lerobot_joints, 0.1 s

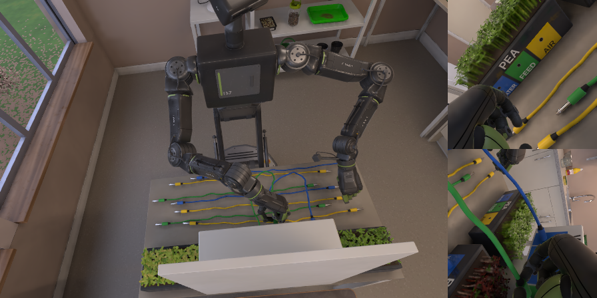R joints 57 7 -46 83 48 -67 -50, 592 65 211, 58 0 -82, 0 100 1, 2, tips 19 34 106, 18 57 109, 6 45 63, -10 43 56, -22 42 50. L joints 48 73 -74 112 32 -52 52, 457 372 59, 1 18 -98, -100 5 0, 12, tips 18 -28 106, 18 -66 108, 6 -44 74, -10 -41 66, -22 -39 60. Torso joints 460. Base. Camera 830 -43 1035, -56 -4 -83, 7 99 -10
{"right_j1.pos": 57.0, "right_j2.pos": 6.9, "right_j3.pos": -46.4, "right_j4.pos": 82.6, "right_j5.pos": 48.1, "right_j6.pos": -67.5, "right_j7.pos": -50.2, "right_grip.pos": 2, "right_thumb_x.pos": 19.0, "right_thumb_y.pos": 34.2, "right_thumb_z.pos": 106.4, "right_index_x.pos": 18.3, "right_index_y.pos": 57.3, "right_index_z.pos": 109.1, "right_middle_x.pos": 6.3, "right_middle_y.pos": 44.6, "right_middle_z.pos": 62.7, "right_ring_x.pos": -10.0, "right_ring_y.pos": 43.4, "right_ring_z.pos": 55.6, "right_little_x.pos": -21.8, "right_little_y.pos": 42.0, "right_little_z.pos": 50.4, "left_j1.pos": 48.1, "left_j2.pos": 73.4, "left_j3.pos": -73.6, "left_j4.pos": 112.0, "left_j5.pos": 32.0, "left_j6.pos": -52.1, "left_j7.pos": 51.7, "left_grip.pos": 13, "left_thumb_x.pos": 17.5, "left_thumb_y.pos": -27.7, "left_thumb_z.pos": 106.1, "left_index_x.pos": 17.9, "left_index_y.pos": -65.6, "left_index_z.pos": 107.6, "left_middle_x.pos": 6.5, "left_middle_y.pos": -44.0, "left_middle_z.pos": 74.2, "left_ring_x.pos": -9.8, "left_ring_y.pos": -40.5, "left_ring_z.pos": 66.0, "left_little_x.pos": -21.6, "left_little_y.pos": -39.3, "left_little_z.pos": 59.9, "t1.pos": 460.4, "forward.pos": 0.0, "left.pos": 0.0, "turn_left.pos": 0.0}

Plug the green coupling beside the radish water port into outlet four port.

{"right_j1.pos": 55.3, "right_j2.pos": 8.2, "right_j3.pos": -47.1, "right_j4.pos": 87.1, "right_j5.pos": 45.5, "right_j6.pos": -67.2, "right_j7.pos": -48.5, "right_grip.pos": 0, "right_thumb_x.pos": 19.0, "right_thumb_y.pos": 33.2, "right_thumb_z.pos": 106.4, "right_index_x.pos": 18.3, "right_index_y.pos": 58.3, "right_index_z.pos": 109.1, "right_middle_x.pos": 6.3, "right_middle_y.pos": 44.6, "right_middle_z.pos": 62.6, "right_ring_x.pos": -10.2, "right_ring_y.pos": 43.7, "right_ring_z.pos": 55.5, "right_little_x.pos": -21.4, "right_little_y.pos": 42.0, "right_little_z.pos": 50.4, "left_j1.pos": 48.0, "left_j2.pos": 73.6, "left_j3.pos": -73.6, "left_j4.pos": 112.3, "left_j5.pos": 31.8, "left_j6.pos": -52.2, "left_j7.pos": 51.9, "left_grip.pos": 12, "left_thumb_x.pos": 17.5, "left_thumb_y.pos": -27.5, "left_thumb_z.pos": 106.2, "left_index_x.pos": 17.4, "left_index_y.pos": -64.9, "left_index_z.pos": 107.3, "left_middle_x.pos": 6.4, "left_middle_y.pos": -44.0, "left_middle_z.pos": 74.2, "left_ring_x.pos": -9.9, "left_ring_y.pos": -40.5, "left_ring_z.pos": 66.0, "left_little_x.pos": -21.5, "left_little_y.pos": -39.3, "left_little_z.pos": 60.0, "t1.pos": 460.5, "forward.pos": 0.1, "left.pos": 0.0, "turn_left.pos": 0.0}
